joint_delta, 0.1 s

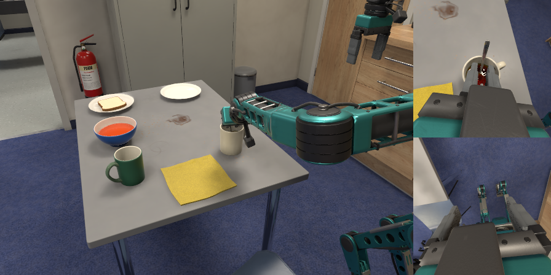R joints 117 0 -89 75 -64 98 -103, 403 73 1036, 0 0 -100, 0 -100 0, 94. L joints 45 89 -59 97 98 -28 -14, 510 469 841, 73 -19 -66, -25 -97 0, 19. Torso joints 90. Camera -240 869 1307, 79 -32 -52, -39 -92 -1

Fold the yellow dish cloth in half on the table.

L508542513503551452472511
